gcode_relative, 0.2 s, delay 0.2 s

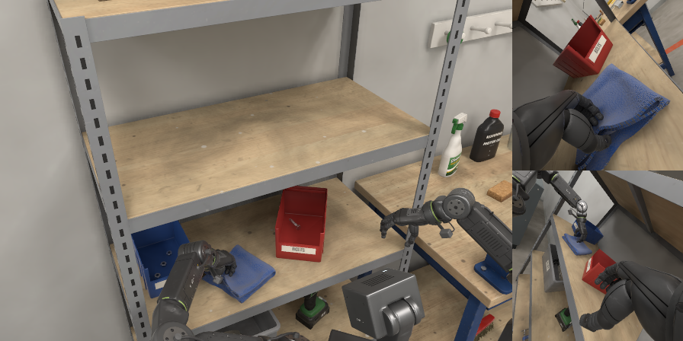R 450 25 1125, 1 21 -98, 4 98 21, 53, tips 12 6 104, 17 72 105, 3 72 105, -10 72 102, -23 74 92. L 296 482 972, 9 7 -99, -93 37 -6, 25, tips 13 -19 104, 18 -57 106, 3 -56 106, -11 -56 102, -24 -59 92. Camera -602 44 2010, 78 29 -55, 34 -94 -1

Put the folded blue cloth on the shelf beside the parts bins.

T2 G91 G1 X1.9 Y-0.8 Z-0.5 A0.0 B0.0 C0.0 S9.8
T2 M100 (thumb) 0.1 -3.2 0.1
T2 M100 (index) 0.0 3.6 0.1
T2 M100 (middle) 0.0 1.8 0.8
T2 M100 (ring) 0.0 3.7 0.0
T2 M100 (little) -0.8 3.2 0.0
